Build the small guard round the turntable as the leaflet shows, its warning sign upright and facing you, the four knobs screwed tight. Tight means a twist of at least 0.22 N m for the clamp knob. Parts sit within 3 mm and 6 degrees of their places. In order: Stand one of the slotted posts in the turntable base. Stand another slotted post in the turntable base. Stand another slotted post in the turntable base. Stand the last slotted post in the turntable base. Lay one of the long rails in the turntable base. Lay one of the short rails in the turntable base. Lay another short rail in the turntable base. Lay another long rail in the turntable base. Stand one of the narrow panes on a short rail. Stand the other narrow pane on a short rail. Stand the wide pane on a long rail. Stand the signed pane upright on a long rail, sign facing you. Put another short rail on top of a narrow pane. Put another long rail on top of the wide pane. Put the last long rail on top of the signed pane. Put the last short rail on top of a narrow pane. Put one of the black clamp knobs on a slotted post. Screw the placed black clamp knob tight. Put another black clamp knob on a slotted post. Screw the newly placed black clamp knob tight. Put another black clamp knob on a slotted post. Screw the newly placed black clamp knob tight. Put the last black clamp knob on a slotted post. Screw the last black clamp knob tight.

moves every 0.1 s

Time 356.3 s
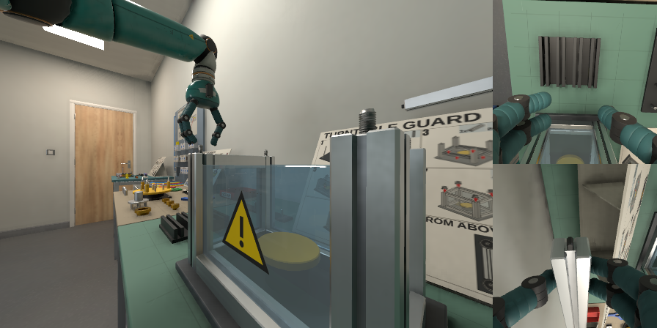C500 R618460325477593529423501436024t500477645i512518646m488518646e626442243 L468484363500600499578501563043t500531645i512470646m488470646e426442304 E506500

L499500498 B501502498
L498500497500499500500 B502504496
L497500497 B502505494
L497500496500498500500 B502506492
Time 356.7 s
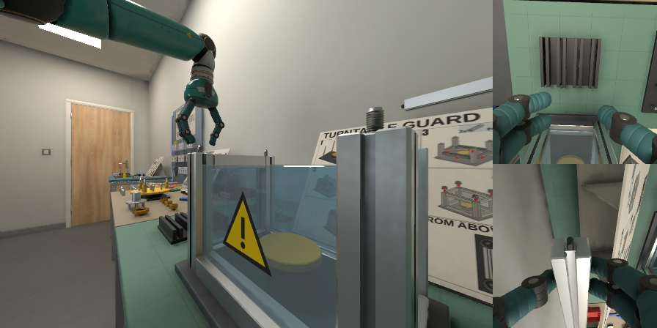C500 R622459317477593529422501437024t500477645i512518646m488518646e630440235 L472483356499600499577501563043t500531645i512470646m488470646e429441297 E506500

L498500494500498500500 B503507491
L497500493500498500500 B504508490
L496500493500498500500 B505510488
L496500492500497500500 B505511487
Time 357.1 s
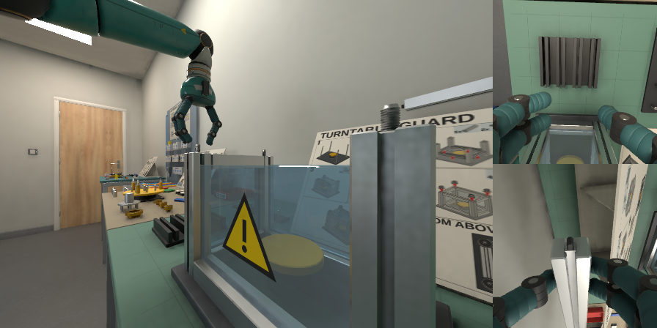C500 R625460323477593529423501437024t500477645i512518646m488518646e633441241 L473483357499600500575501566043t500531645i512470646m488470646e428441301 E506500

L495500491500497500500 B505512486
L495500490499497500500 B505512485
L496500490499497500500 B506513483
L496500490500497500500 B506514483
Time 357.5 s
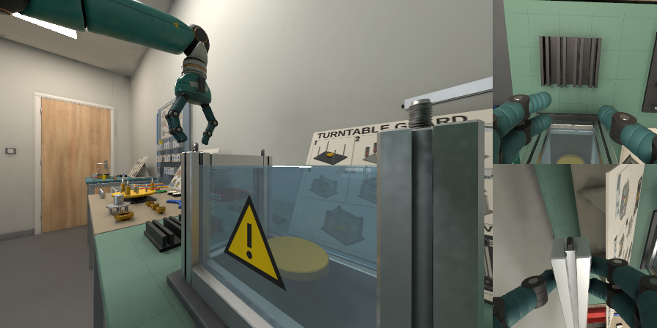C500 R620461322477593530422501437024t500477645i512518646m488518646e627443240 L467485354499600499572501569043t500531645i512470646m488470646e418442300 E506500

L495500489500496500500 B507514482
L494500488500496499500 B507514482
L496500488500496499500 B507515482
L496500488500496500500 B506515482
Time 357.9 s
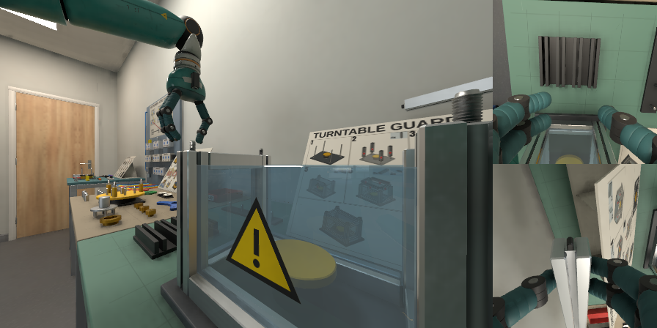C501 R621461319477593529422501437024t500477645i512518646m488518646e628442236 L466484345500600500568500573043t500531645i512470646m488470646e413441295 E506500

L496500488500497500500 B507515481
L496500488500497500500 B507515481
L496500489499497500500 B507515482
L496500489499496500500 B506514483
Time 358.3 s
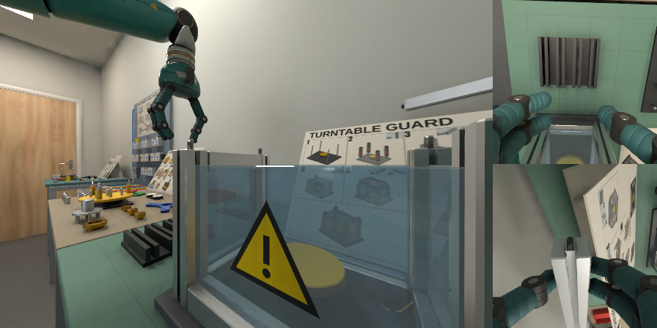C500 R625461324477593529423501436024t500477645i512518646m488518646e635443242 L468485343500600499563501578043t500531645i512470646m488470646e414441294 E506500

L497499489500496500500 B506514483
L497499489500497500500 B506513484
L498500489500497500500 B506512485
L498501491500497500500 B505512486
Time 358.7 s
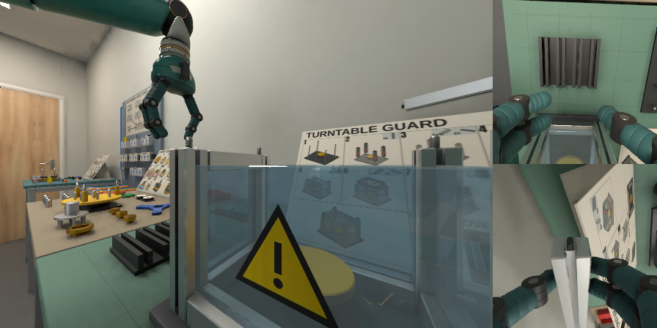C500 R622457318477593529423501437024t500477645i512518646m488518646e630438236 L464481334500600500560500580043t500531645i512470646m488470646e407436289 E506500

L498500492500498500500 B504511487
Rt500530486m500473487 L498499492500498500500 B504509488
L499499492500498500500 B504508489
L500500494499498500500 B503507491
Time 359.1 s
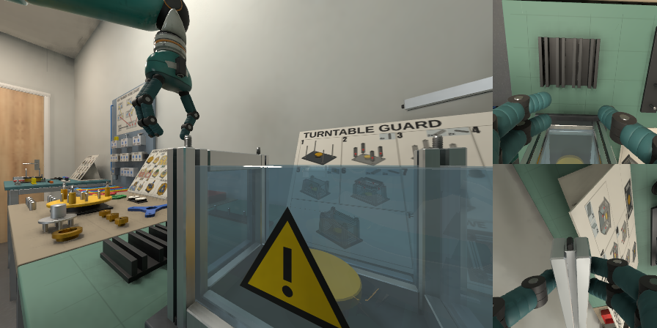C500 R621459320477593529423501437024t500477645i512518646m488518646e629441238 L462482332500600500557500582043t500531645i512470646m488470646e403438289 E506500

L499501496 B503506493
L499500496500499500500 B502505494
L499500497 B501504496
L500499498 B501502498
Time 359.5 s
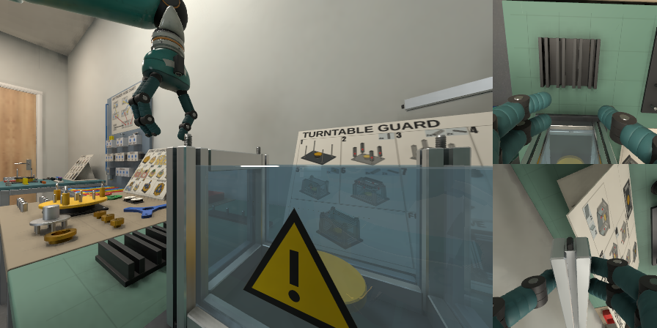C500 R621460320477593529424501435024t500477645i512518646m488518646e630442238 L461484329500600499554501584043t500531645i512470646m488470646e402439285 E506500

hold
hold
hold
hold
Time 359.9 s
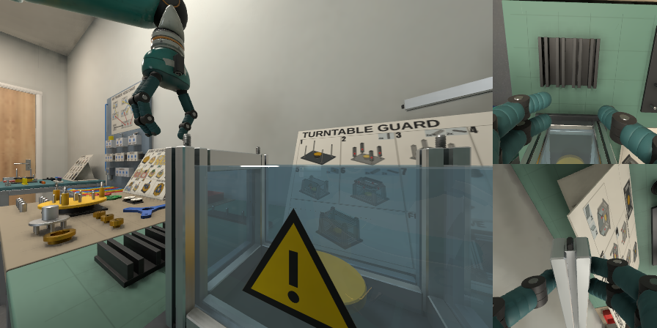C500 R621460320477593529424501435024t500477645i512518646m488518646e630442238 L461484329500600499554501584043t500531645i512470646m488470646e402439285 E506500

hold
E489499
E463499
E435500
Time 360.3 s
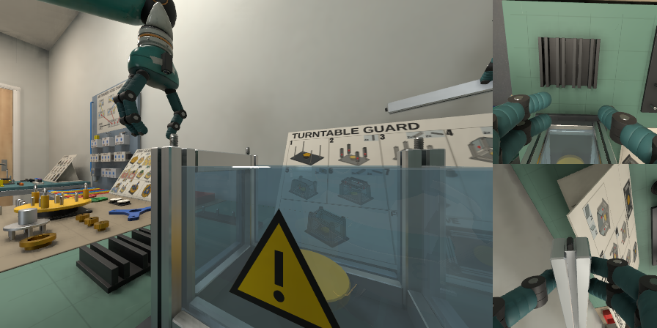C500 R616461326475593528427501432024t500477645i512518646m488518646e629442244 L456484327500600499550501586043t500531645i512470646m488470646e400439281 E501500

E419500
E424500
E449500
hold
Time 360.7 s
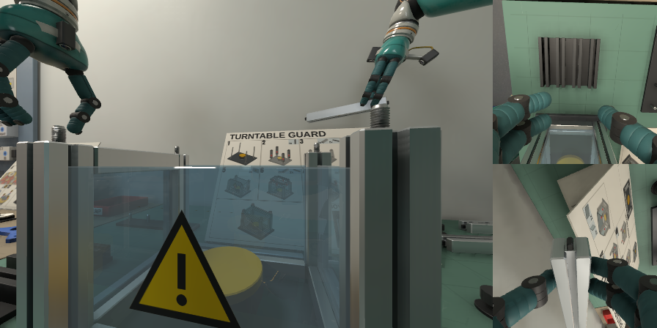C500 R579459355468593520449501414024t500477645i512518646m488518646e615441280 L426483309500600499524501597043t500531645i512470646m488470646e385438249 E484500

hold
hold
Ri500477491m500473486
hold
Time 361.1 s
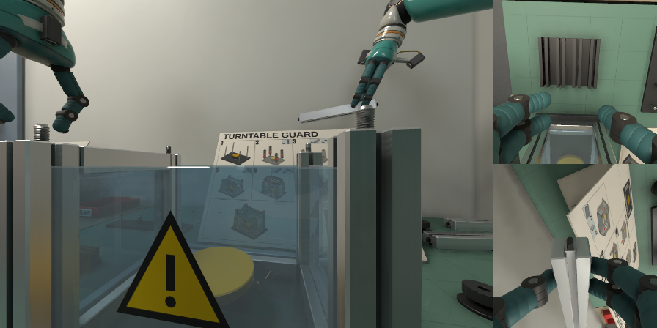C500 R575459357468593518452501412024t500477645i512518646m488518646e613441284 L423482307500600499520501598043t500531645i512470646m488470646e384438245 E483500

hold
R497500498
R494500496500498501500
R491500493500497501500
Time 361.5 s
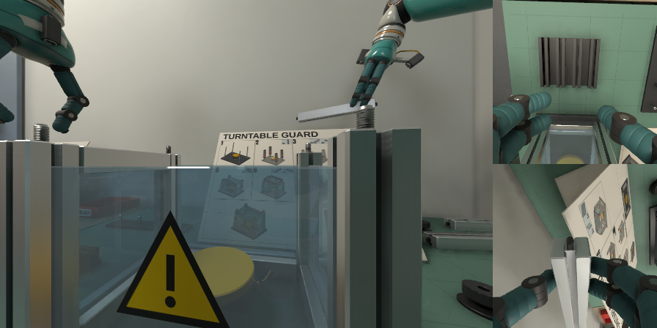C500 R573459356467593518454501411024t500477645i512518646m488518646e613441284 L423482307500600499520501598043t500531645i512470646m488470646e384438245 E483500

R488500491500497501500
R485500490500496501500
R483501488500495501500
R480501485500494502500
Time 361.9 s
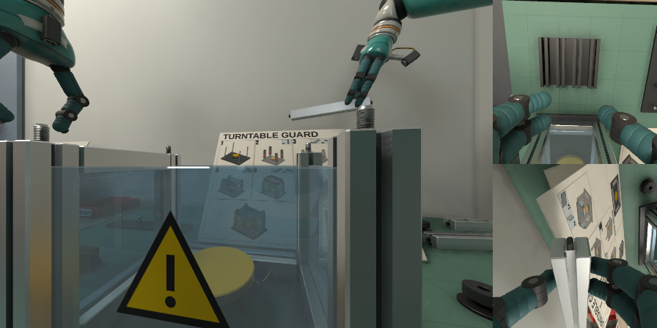C500 R566460351465592516460500408024t500477645i512518646m488518646e614441283 L423482307500600499520501598043t500531645i512470646m488470646e384438245 E483500

R477501483500493502500
R475501482501492502500
R473501482501492502500
R472501481500492502500
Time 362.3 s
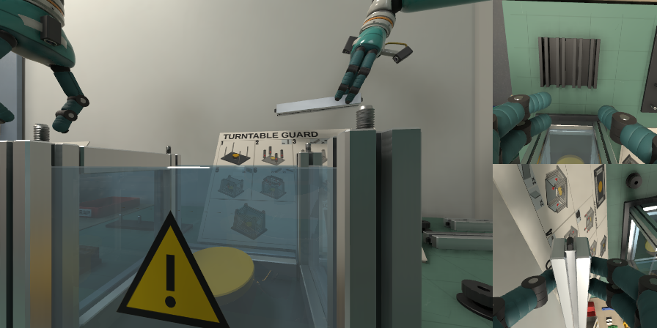C500 R554460343461591512471500404023t500477645i512518646m488518646e615441282 L423482307500600499520501598043t500531645i512470646m488470646e384438245 E483500

R470502479500492502500
R470503480500494502500
R472504480500495502500
R473505480500495501500e498496500
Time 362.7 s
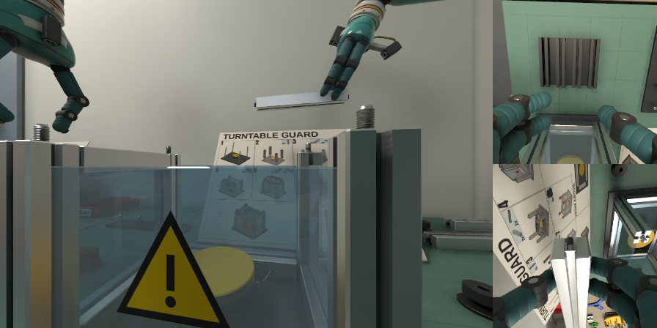C500 R542462334458590509480500402023t500477645i512518646m488518646e615441283 L423482307500600499520501598043t500531645i512470646m488470646e384438245 E483500

R474507479500496501500
R474508479
R475511479500499501500
R475511479
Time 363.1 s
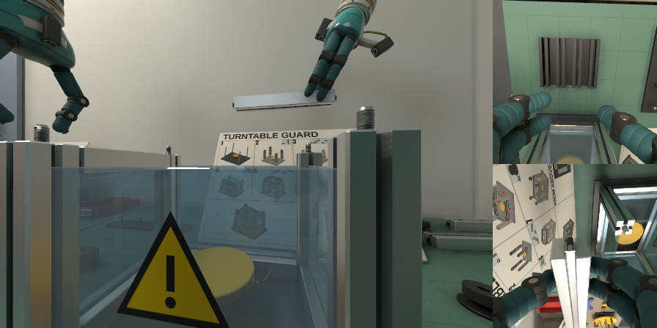C500 R530466325458590508483500402023t500477645i512518646m488518646e614440283 L423483307500600499520501598043t500531645i512470646m488470646e384438245 E483500

R475512478
R474513478
R474514479
R474513480
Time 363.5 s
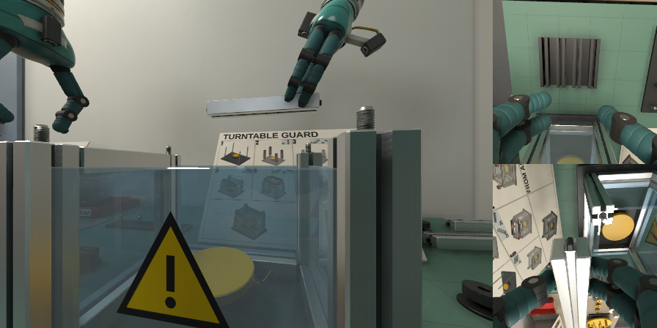C500 R520472317458590508483500402023t500477645i512518646m488518646e611439285 L423483307500600499520501598043t500531645i512470646m488470646e384438245 E483500

R475512480e489493507
R478513481e490494506
R482515484e492497506
R490517490e496501504
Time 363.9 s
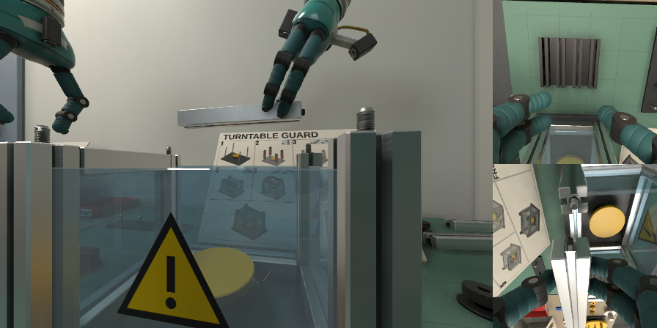C500 R510479308458590508483500402023t500477645i512518646m488518646e607438289 L423483307500600499520501598043t500531645i512470646m488470646e384438245 E483500

R496517495
R499518498
R500515500
R500511500
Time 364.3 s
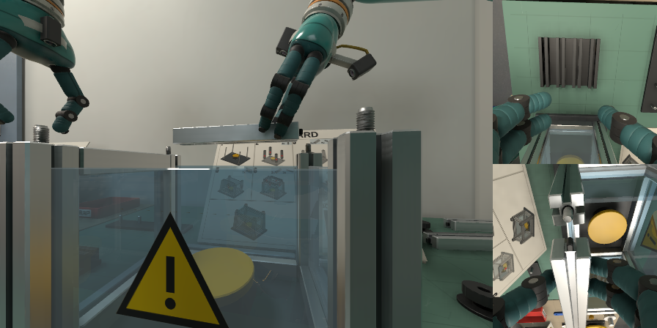C500 R509486308457590508483500402023t500477645i512518646m488518646e607439290 L423483307500600499520501598043t500531645i512470646m488470646e384438245 E483500

R500508500m500472485
hold
hold
hold
hold
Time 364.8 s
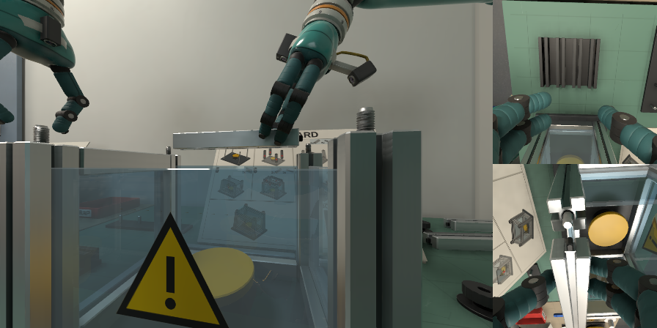C500 R509488308457590508483500402023t500477645i512518646m488517646e607440290 L423483307500600499520501598043t500531645i512470646m488470646e384438245 E483500

R500500500499500501500
R500501501
R500503501499499501500
R500503501
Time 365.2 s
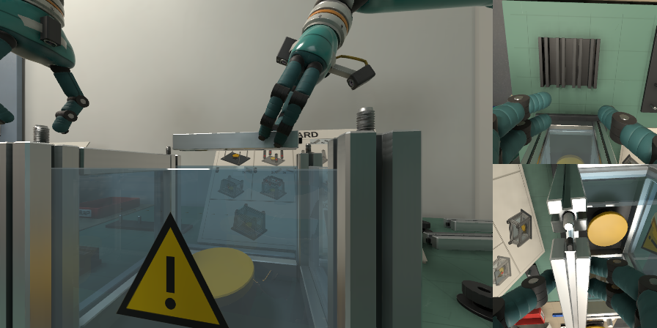C500 R509489308456590506483498401023t500477645i512518646m488517646e607440290 L423483307500600499520501598043t500531645i512470646m488470646e384438245 E483500

R500503500
R500503500
R500504500
R500504500
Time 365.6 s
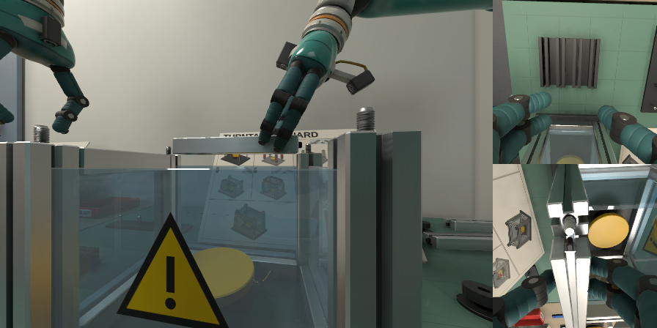C500 R509490308456590506483498401023t500477645i512518646m488517646e608441290 L423483307500600499520501598043t500531645i512470646m488470646e384438245 E483500

R499504500
R499504500
R500504499
R500504499
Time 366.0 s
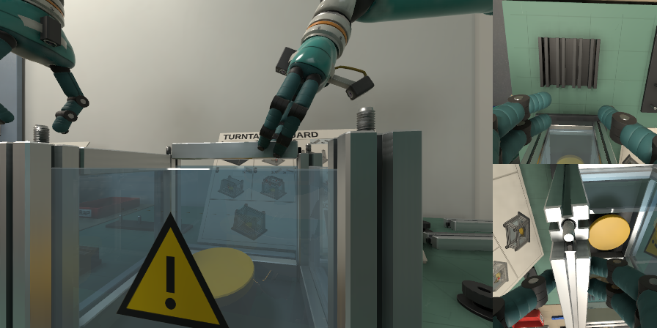C500 R509492308456590506484498401023t500477645i512518646m488517646e608441290 L423483307500600499520501598043t500531645i512470646m488470646e384438245 E483500

R500504500
R500504500
R500504500
R500504500
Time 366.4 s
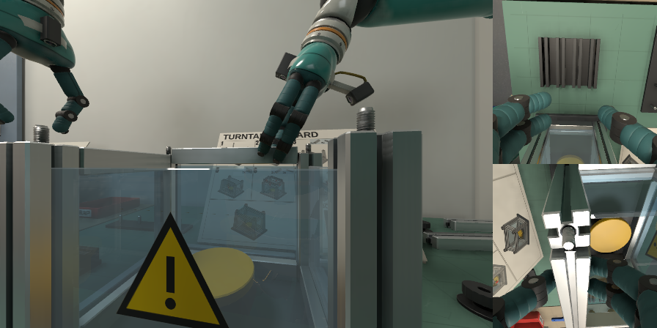C500 R509494308456590506484498401023t500477645i512518646m488517646e608442291 L423483307500600499520501598043t500531645i512470646m488470646e384438245 E483500

R500504500
R500503500
R500503500
R500503500
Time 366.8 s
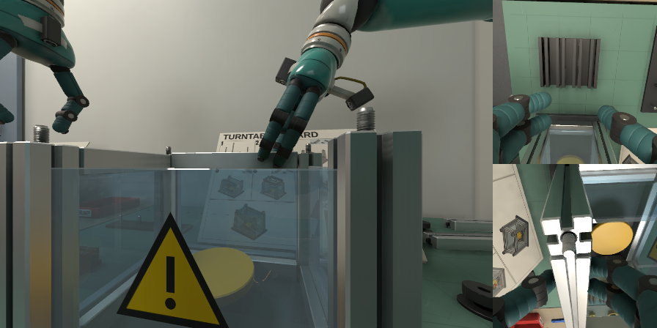C500 R508496308456590506484498401023t500477645i512518646m488517646e608442291 L423483307500600499520501598043t500531645i512470646m488470646e384438245 E483500

R500503500
R501503499
R501504499
R501505500
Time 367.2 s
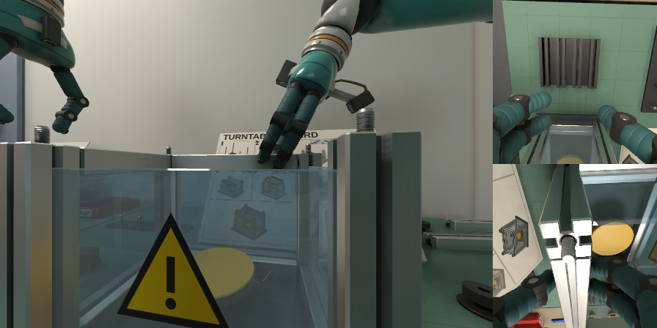C500 R508496308456590506483499401023t500477645i512518646m488517646e608443291 L423483307500600499520501598043t500531645i512470646m488470646e384438245 E483500

R501499500
hold
hold
hold
hold
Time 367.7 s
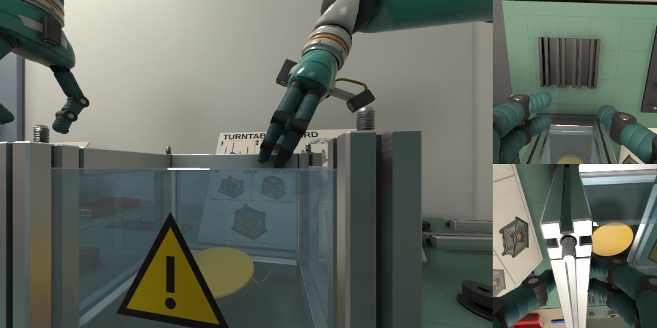C500 R509496308456590506484498401024t500477645i512518646m488518646e608443291 L423483307500600499520501598043t500531645i512470646m488470646e384438245 E483500

R500500500
Rt500517494i500487496m500484493
Rt500502500i500499500m500498500
Rt500499500i500501500m500501500
Rt500498500i500503500m500502500
Rt500497500i500503500m500503500
Rt500493500i500509500m500510500
Rt500492500i500510500m500511500
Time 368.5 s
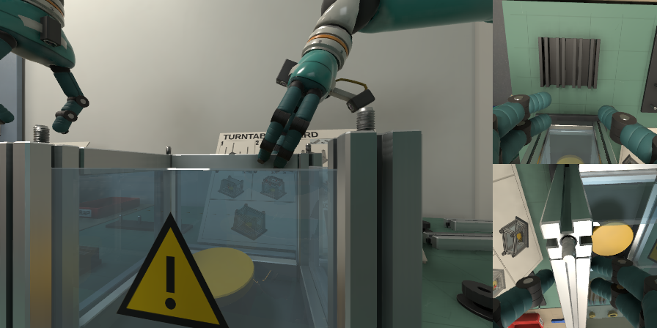C500 R509496308456590506484498401037t500471645i512525646m488525647e608443291 L423483307500600499520501598043t500531645i512470646m488470646e384438245 E483500

Rt500495500
Rt500499500m500504500
hold
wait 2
R500498500
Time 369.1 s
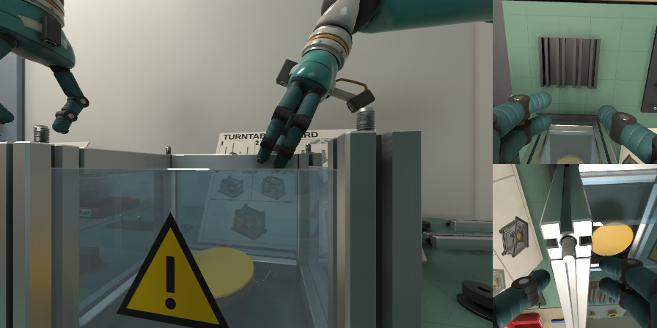C500 R509496308456590506484498401046t500468645i512531646m488531646e608443291 L423483307500600499520501598043t500531645i512470646m488470646e384438245 E483500

R501494500
R501488500
R500483499
R501478500
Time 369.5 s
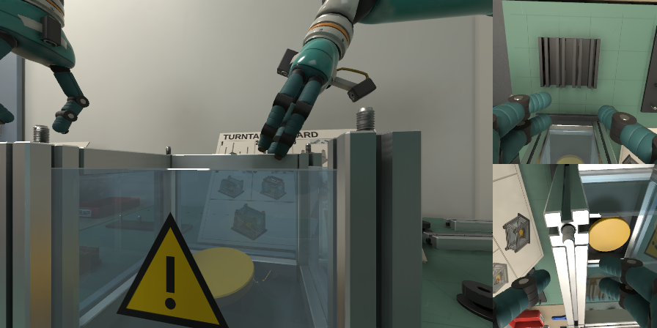C500 R509491308456590506483498401046t500468645i512531646m488531646e608442290 L423483307500600499520501598043t500531645i512470646m488470646e384438245 E483500

R503475500500500499500
R511477499500500497500
R523483499499500495500
R534491499499500494500
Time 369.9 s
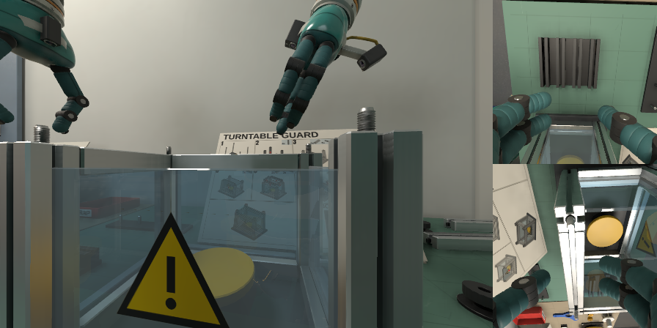C500 R514482307460591506483499401046t500468645i512531646m488531646e610440287 L423483307500600499520501598043t500531645i512470646m488470646e384438245 E483500

R540497499499501492500
R543499499499501491500
R543500499499500491500
R543500499498500491500
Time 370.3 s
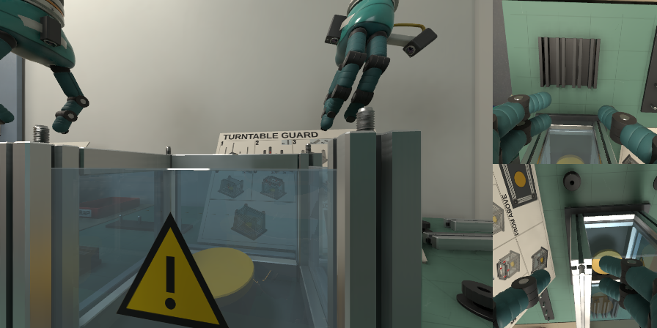C500 R533481307471596505482499402046t500468645i512531646m488531646e618443279 L423483307500600499520501598043t500531645i512470646m488470646e384438245 E483500

R544499500498500491500
R544499500499500491500
R544501498499500491500
R544501498499500491500
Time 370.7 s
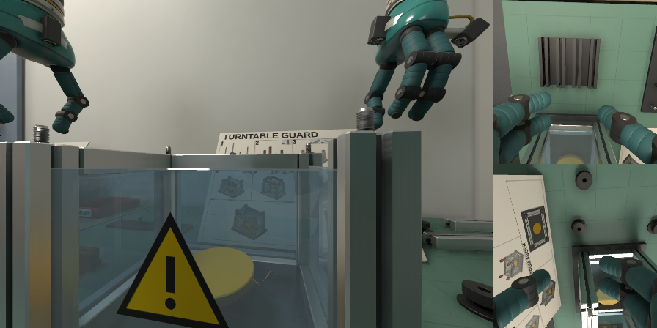C500 R550481306482598503482499402046t500468645i512531646m488531646e625446270 L423483307500600499520501598043t500531645i512470646m488470646e384438245 E483500

R544501500499500491500
R543503502499500492500
R541506504499500493500
R539509506499500494500e508510485
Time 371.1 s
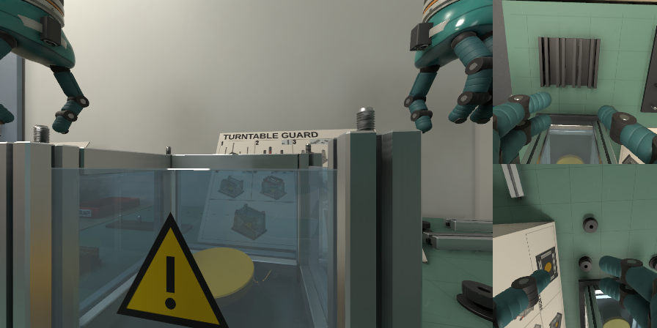C500 R570482306493600501482500402046t500468645i512531646m488531646e629449261 L423483307500600499520501598043t500531645i512470646m488470646e384438245 E483500

R538512509500499495500
R536515512
R535518515500499498500
R533521518500498498500
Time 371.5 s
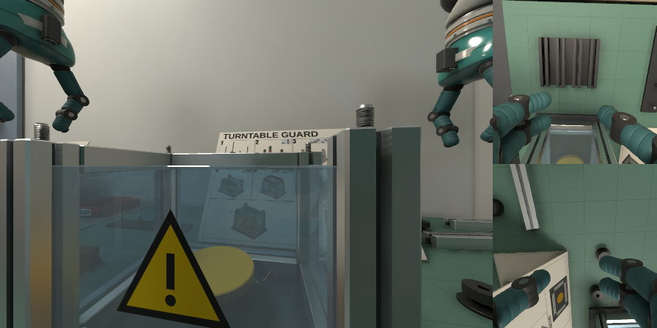C500 R588489311499600500484500401046t500468645i512531646m488531646e632452255 L423482307500600499520501598043t500531645i512470646m488470646e384437245 E483500

R533523520500498499500
R533524520500498500500e502504496
R532523520501498500500e502504499
R532523520501498499500e501502501
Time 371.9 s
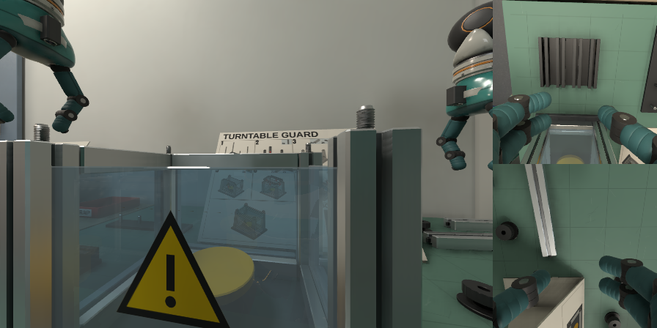C500 R601498319499600499487499401046t500468645i512531646m488531646e633454253 L423482307500600499520501598043t500531645i512470646m488470646e384437245 E483500

R532523519501498499500
R529526517501498499500
R523528514501498500500
R516531511
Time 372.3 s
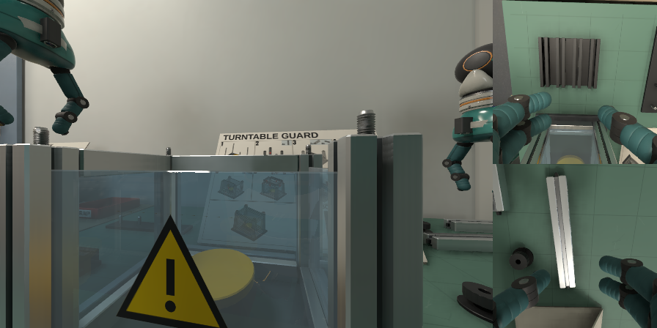C500 R615511327499600500490500400046t500468645i512531646m488531646e633454255 L423483307500600499520501598043t500531645i512470646m488470646e384438245 E483500

R509533508
R504531505
R502526502
R502520501
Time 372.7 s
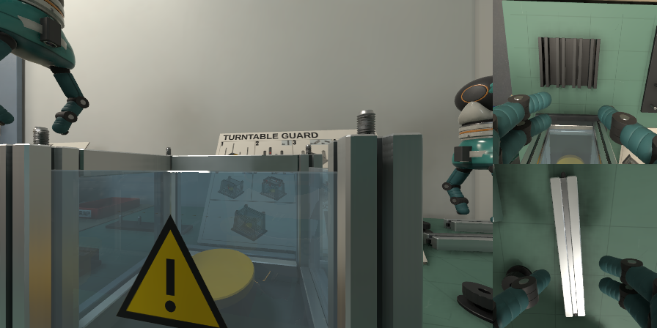C500 R618524330499600500490500400046t500468645i512531646m488531646e632454257 L423483307500600499520501598043t500531645i512470646m488470646e384438245 E483500

R501515501
R500510501
hold
hold
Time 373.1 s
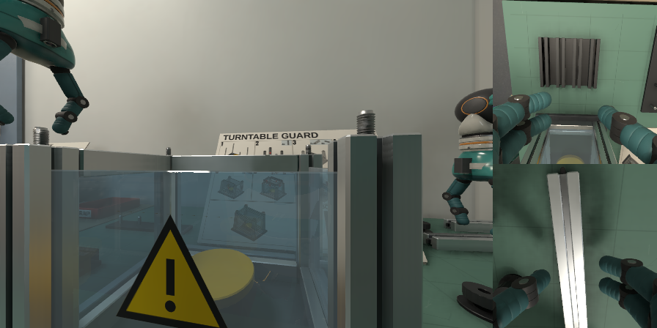C500 R618529330500600501490501400046t500468645i512531646m488531646e631454258 L423483307500600499520501598043t500531645i512470646m488470646e384438245 E483500

hold
R500500501
R500502501
R499503501500499499500
R499503502
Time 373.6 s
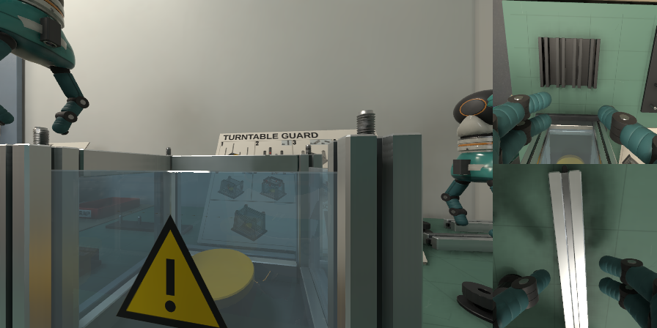C500 R618530331500600501491501400046t500468645i512531646m488531646e631453259 L423483307500600499520501598043t500531645i512470646m488470646e384438245 E483500

R499504502499499500500
R500505501499499500500
R500505501500499500500
R500504501
